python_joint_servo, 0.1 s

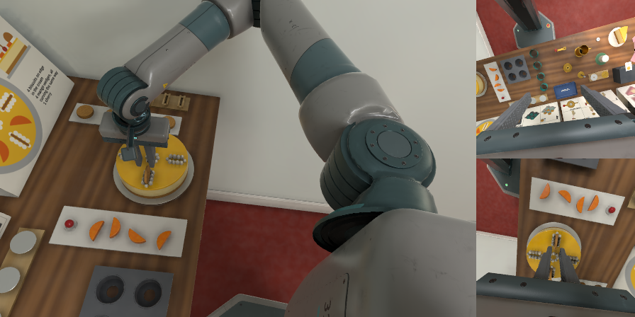R joints 87 69 -103 127 -105 83 -38, 458 -389 136, 2 -11 -99, 99 15 0, 19. L joints 96 43 -62 119 -69 115 -98, 476 215 432, 0 0 -100, 0 100 0, 128. Torso joints 773. Base. Camera 245 -4 801, -1 -56 -83, -98 -17 13
right.servo_j([1.510, 1.199, -1.794, 2.212, -1.833, 1.443, -0.669])
right.gripper.move(0.019)
left.servo_j([1.679, 0.746, -1.088, 2.081, -1.204, 2.005, -1.705])
left.gripper.move(0.128)
torso.move(0.773)
base.move(0.000, 0.000, 0.000)

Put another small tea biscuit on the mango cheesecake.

right.servo_j([1.536, 1.254, -1.799, 2.124, -1.819, 1.438, -0.802])
left.servo_j([1.682, 0.745, -1.087, 2.078, -1.202, 2.007, -1.705])
base.move(0.000, 0.000, 0.001)
